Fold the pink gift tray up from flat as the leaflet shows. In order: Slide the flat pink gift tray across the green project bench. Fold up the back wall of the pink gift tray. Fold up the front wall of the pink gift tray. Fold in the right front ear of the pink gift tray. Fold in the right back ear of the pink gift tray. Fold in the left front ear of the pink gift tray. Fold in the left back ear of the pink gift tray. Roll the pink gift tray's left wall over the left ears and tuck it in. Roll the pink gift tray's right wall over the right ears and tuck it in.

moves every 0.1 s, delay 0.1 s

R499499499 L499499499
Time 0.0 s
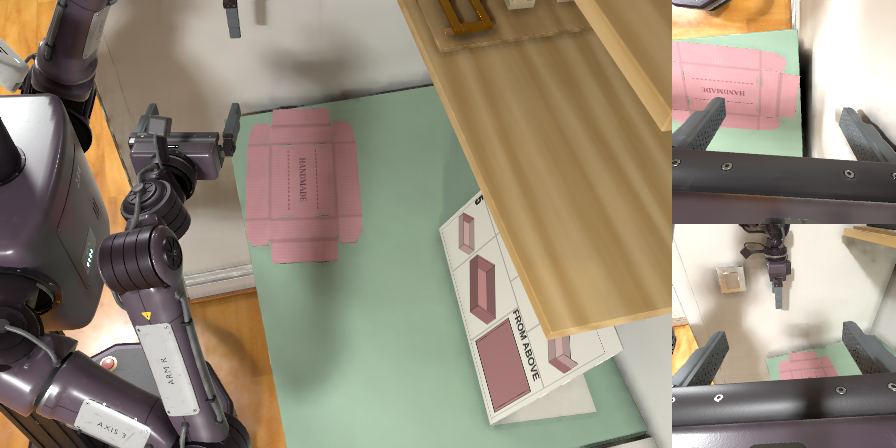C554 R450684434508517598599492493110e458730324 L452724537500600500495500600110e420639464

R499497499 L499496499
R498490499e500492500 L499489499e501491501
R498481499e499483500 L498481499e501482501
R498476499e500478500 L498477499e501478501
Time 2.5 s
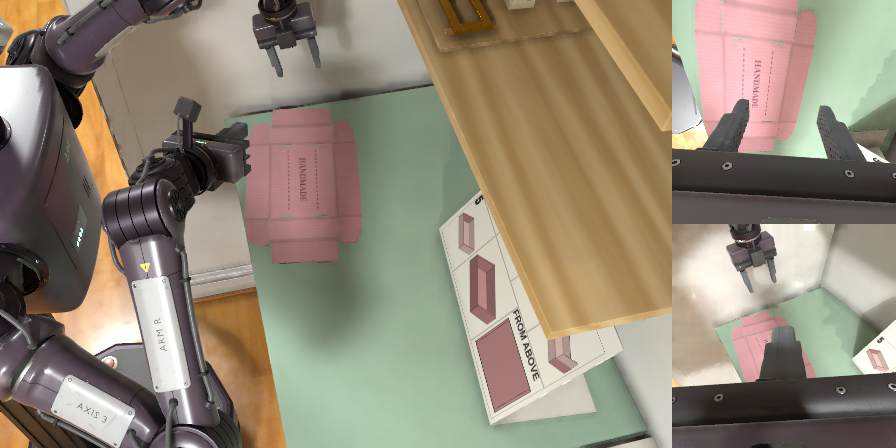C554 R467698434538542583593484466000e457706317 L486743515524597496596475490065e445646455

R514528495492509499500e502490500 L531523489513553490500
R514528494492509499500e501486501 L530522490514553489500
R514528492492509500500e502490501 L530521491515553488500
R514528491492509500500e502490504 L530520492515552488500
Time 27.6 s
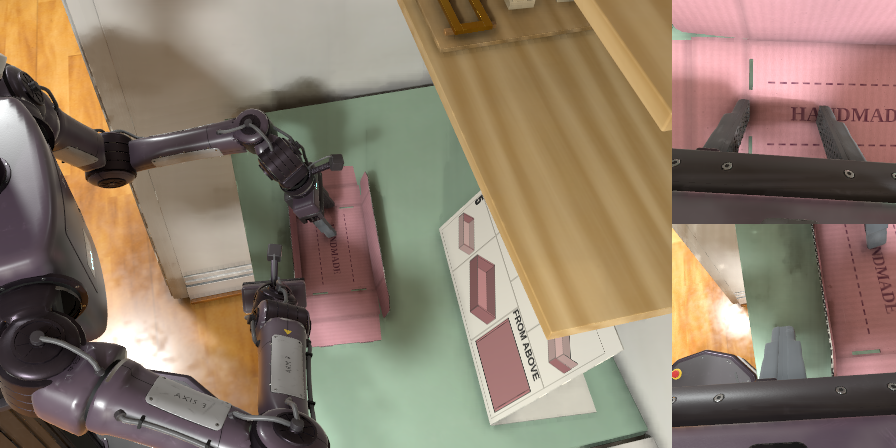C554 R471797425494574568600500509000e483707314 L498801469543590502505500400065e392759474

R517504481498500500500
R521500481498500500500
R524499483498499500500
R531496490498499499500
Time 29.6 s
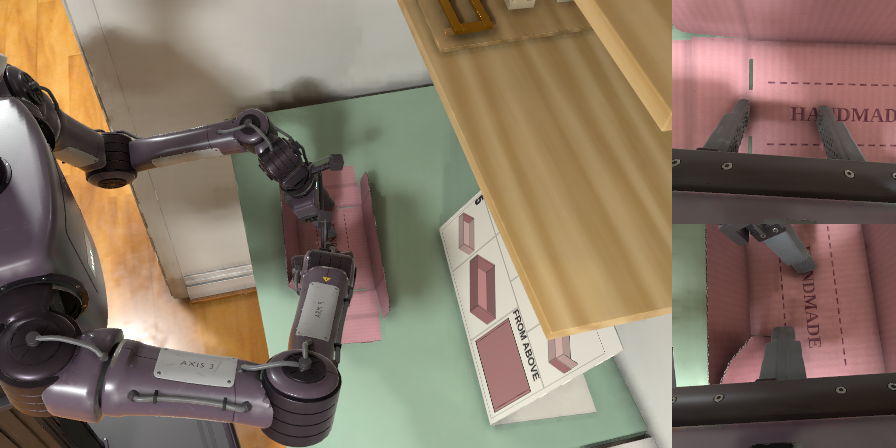C554 R497793439495580559600500509000e488701332 L498801469543590502505500400065e392759474

R543471483503506500500
R545483479503505500500
R547494478502505500500
R548500481502505500500
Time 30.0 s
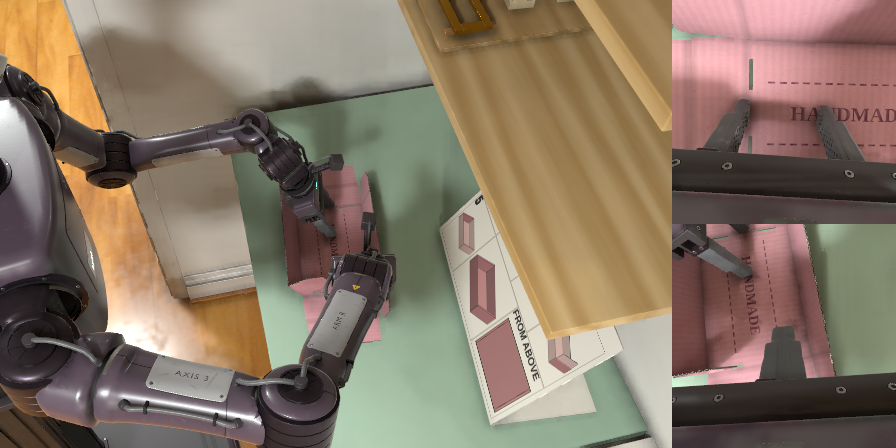C554 R517784430500578563600500500000e487698325 L498801469543590502505500400065e392759474

R546511494503506500500
R540521507503506499500
R525531509503505499500
R507534503502505499500
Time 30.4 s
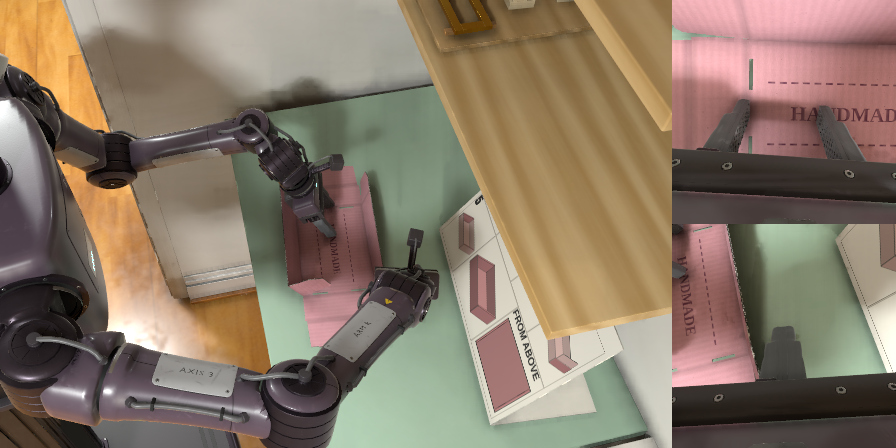C554 R535793430505575566600500492000e487705331 L498801469543590502505500400065e392759473

R484522487500504500500
R466506475499502500500e496494468
R456496473498500500500e494488462
R451494482497500500500e494491470
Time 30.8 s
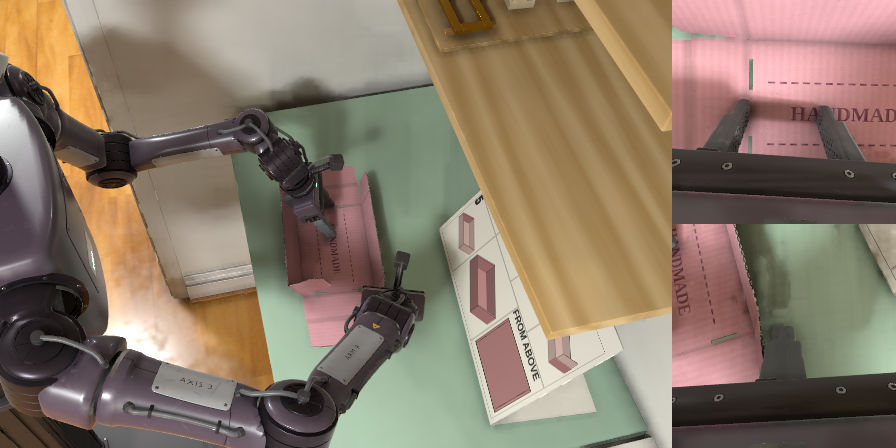C554 R523797421508576565599500489000e485705320 L498801469543590502505500400065e392759474

R458495507497500500500
R469496531497499501500
R487498542497499501500
R505501541497500501500
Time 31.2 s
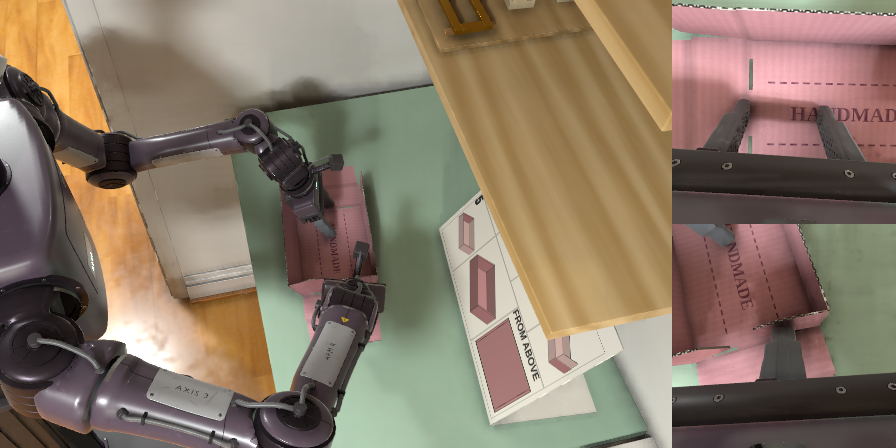C554 R510796430507579561599500489000e487704324 L498801469543590502505500400065e392759474

R517503532497500501500
R520503522497500500500
R513501511
R502499504
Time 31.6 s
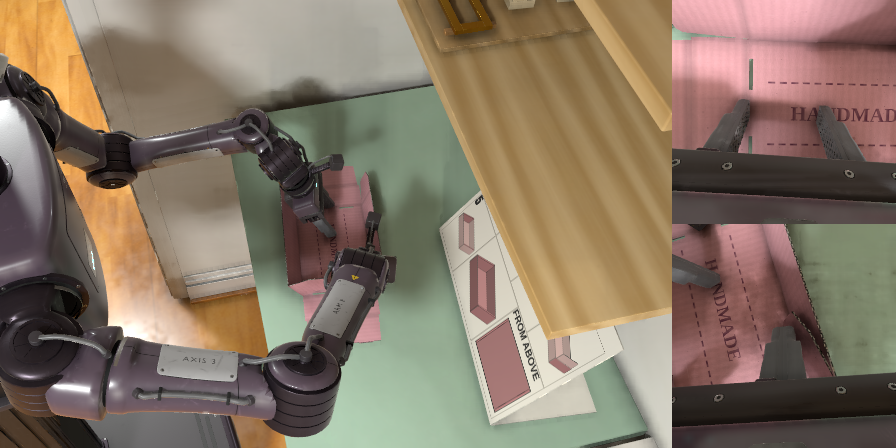C554 R517797441506581558599500489000e488705338 L498801469543590502505500400065e392759473

R485496501
R471492501499500500540
R472487499496498500540
R481483497492495500540
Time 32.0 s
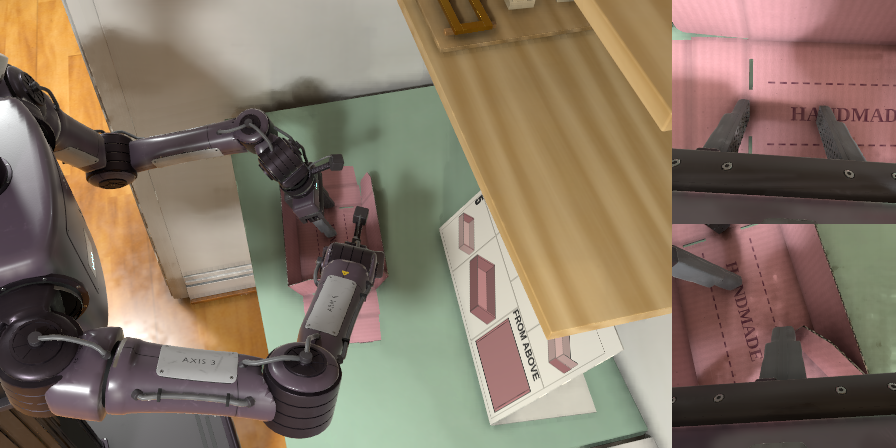C554 R507794441506582556599500490000e488703336 L498801469543590502505500400065e392759474

R486482496490494500540
R486483495489494500540
R489483491489494500540
R494484488489495501540
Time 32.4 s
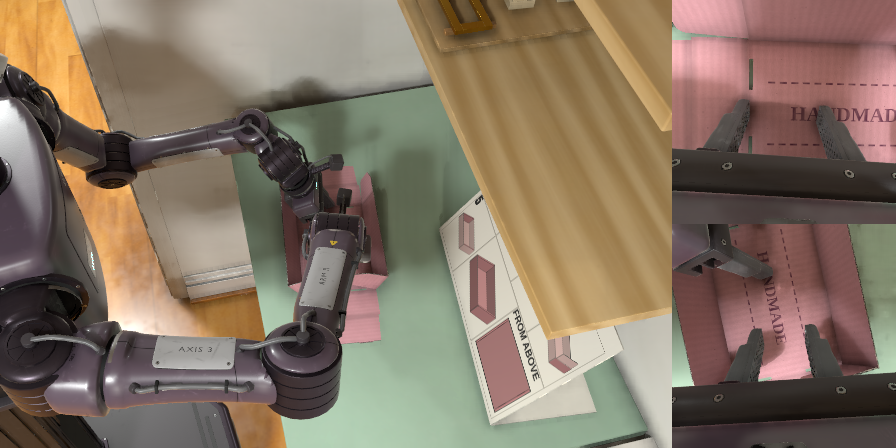C554 R502786438502590543600498499053e489694340 L498801469543590502505500400065e392759474

R498487483489495501540
R500490480489494500534
R502495479490495500500
R502500481492496500500
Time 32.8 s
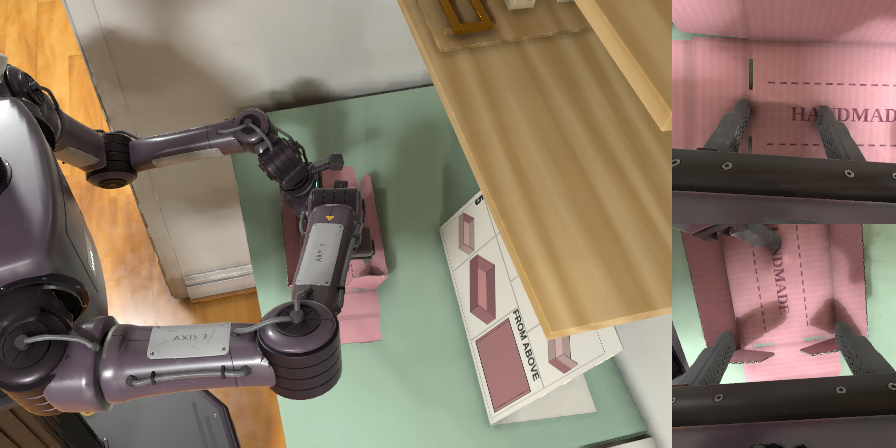C554 R502781430499596529600499507102e489688342 L498801469543590502505500400065e392759474

R501506486495497500500
R501510490
R500511495
R500510498
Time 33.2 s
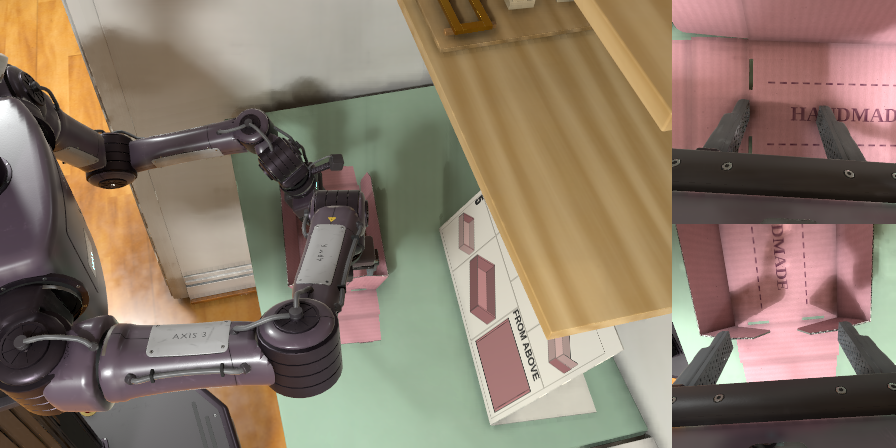C554 R502785425498597524600500510102e489688342 L498801469543590502505500400065e392759474

R500509500e500503504
R500508501e500501505 L497508499500500501460
R498510500 L498502500500500501460
R497512499 L499494501500501501460e507501493
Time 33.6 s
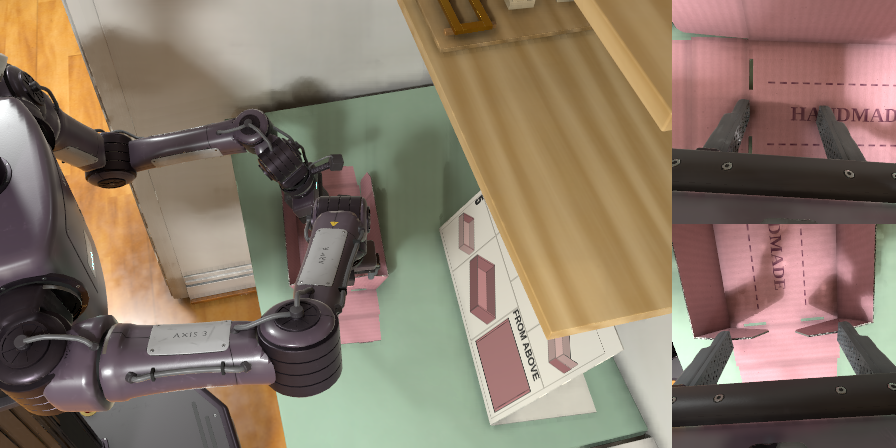C554 R503787426498597525600500510100e489688342 L498801469543590502505500400065e392759474

R496512497 L498478505499505500500
L495464509499508497500
R496512497 L489465513499510496460e505494509
L483471513499511496465e492483539
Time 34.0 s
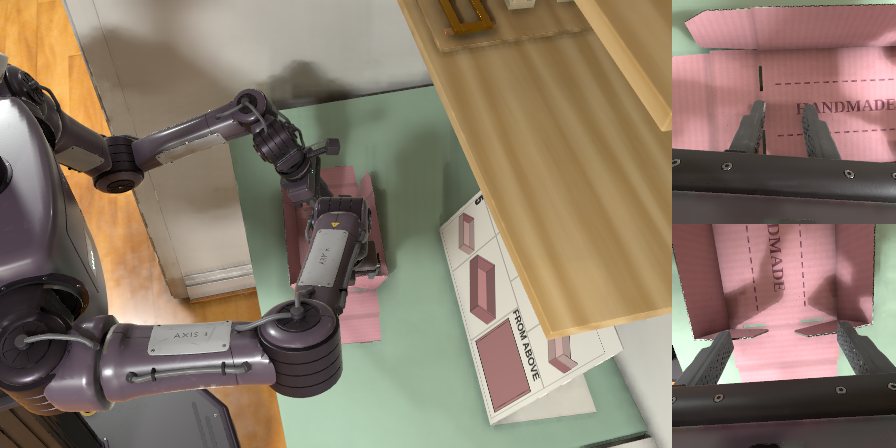C554 R503787426498597526600500509100e489688342 L496789472546589496494499400025e395758473

L475479514499511496500e475476556
L463490514498513496500e455477551
L455499512498514495500e441476542
L452505509498515494500e434471535
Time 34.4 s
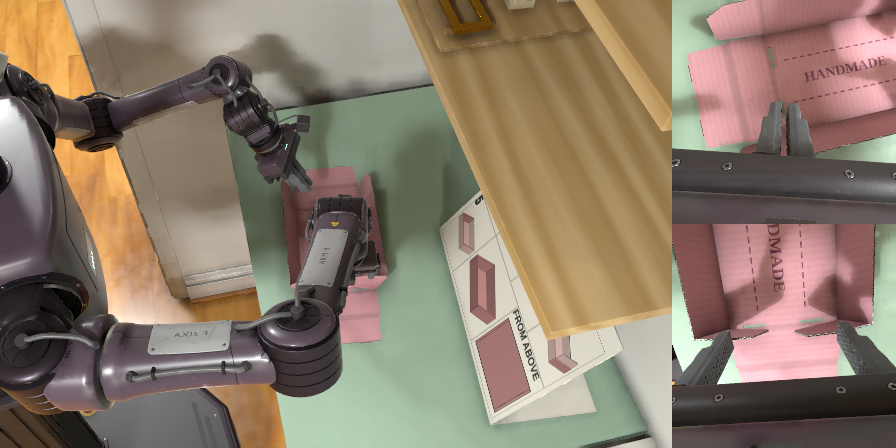C554 R503787426497597526600500510100e489688342 L481784478551585486476499403000e376749494

L458513505498515494500e442476520
L472523501498515494500
L486528499499513495500
L495527498499509496500
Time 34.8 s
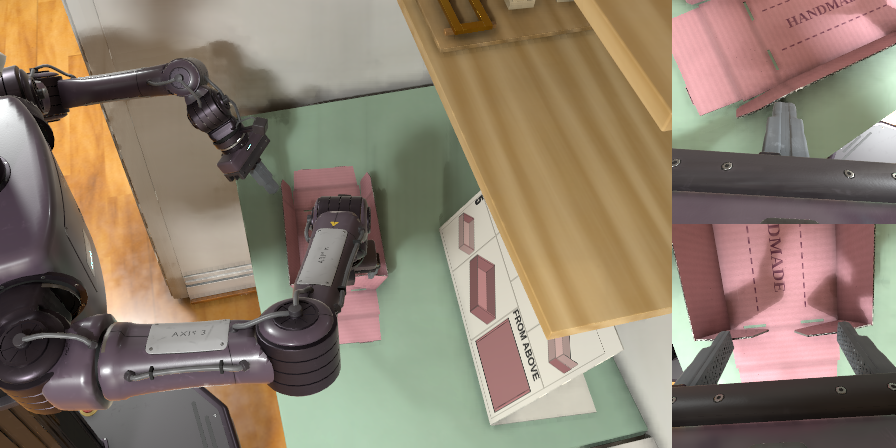C554 R503787426497597526600500509100e489689342 L468793480553580473455500411000e357742498

L499520498499505498500
hold
L500501499500501500500
hold
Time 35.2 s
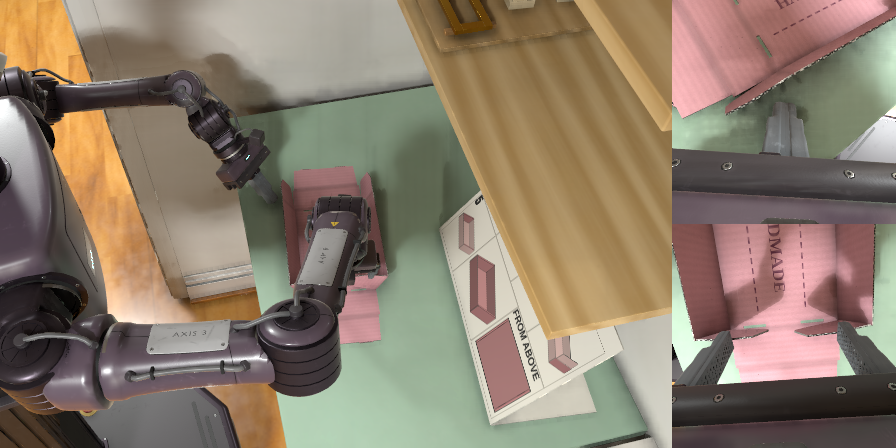C554 R503787426497597526600500509100e489689342 L468798479554579469451500413000e357743497

hold
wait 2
L501500500
hold
hold
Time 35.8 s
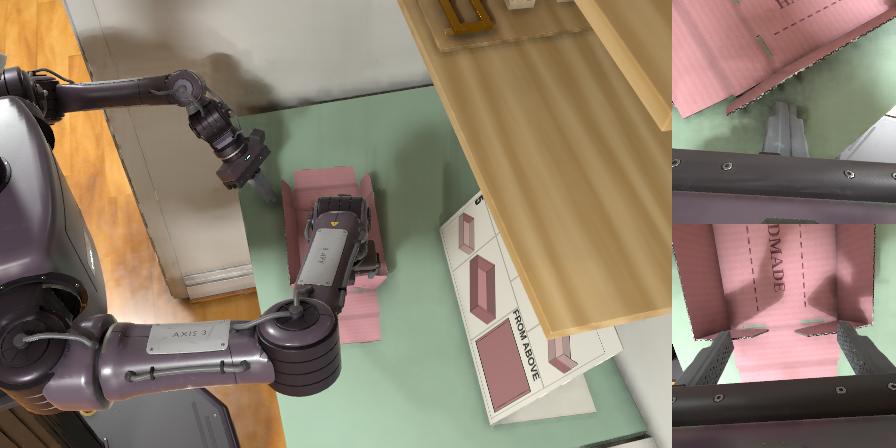C554 R503787426497597526600500509100e489689342 L468798480553579469451500413000e357743497

hold
L513499511502506501500
L528498521503512503500
L541495516503515503500
L546493501503515503500
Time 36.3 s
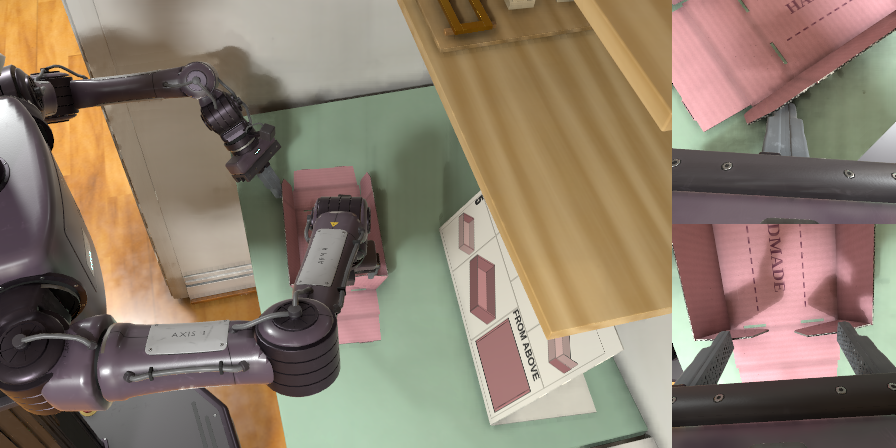C554 R503787426497597526600500509100e489689342 L476798485548581466441501419000e374742501

L538493480504515503500e560490500
L523494464505515503500e544485502
L506497455504515503500e529484504
L494499453503515503500e519485505
